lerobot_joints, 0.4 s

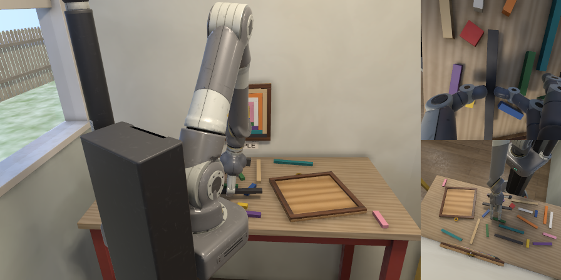R joints -8 27 16 131 0 23 -28, 417 195 900, -2 16 -99, 78 62 9, 12, tips 0 -19 158, 30 110 168, 0 16 160, -30 110 168. Torso joints 805. Base. Camera -383 -481 1573, 66 63 -40, 67 -74 -6
{"j1.pos": -7.5, "j2.pos": 26.9, "j3.pos": 16.2, "j4.pos": 131.5, "j5.pos": -0.1, "j6.pos": 23.3, "j7.pos": -28.3, "grip.pos": 8, "thumb_x.pos": 0.0, "thumb_y.pos": -19.2, "thumb_z.pos": 158.1, "index_x.pos": 30.3, "index_y.pos": 109.9, "index_z.pos": 168.2, "middle_x.pos": 0.0, "middle_y.pos": 16.1, "middle_z.pos": 160.2, "ring_x.pos": -30.3, "ring_y.pos": 109.9, "ring_z.pos": 168.2, "t1.pos": 805.0, "forward.pos": 0.0, "left.pos": 0.0, "turn_left.pos": 0.0}

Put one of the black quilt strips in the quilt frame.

{"j1.pos": 5.2, "j2.pos": 26.8, "j3.pos": 17.0, "j4.pos": 128.6, "j5.pos": -3.8, "j6.pos": 30.3, "j7.pos": -42.4, "grip.pos": 0, "thumb_x.pos": 0.0, "thumb_y.pos": -16.7, "thumb_z.pos": 156.9, "index_x.pos": 30.3, "index_y.pos": 104.9, "index_z.pos": 171.2, "middle_x.pos": 0.0, "middle_y.pos": 12.6, "middle_z.pos": 158.8, "ring_x.pos": -30.3, "ring_y.pos": 104.9, "ring_z.pos": 171.2, "t1.pos": 805.0, "forward.pos": 0.3, "left.pos": 0.0, "turn_left.pos": 0.0}
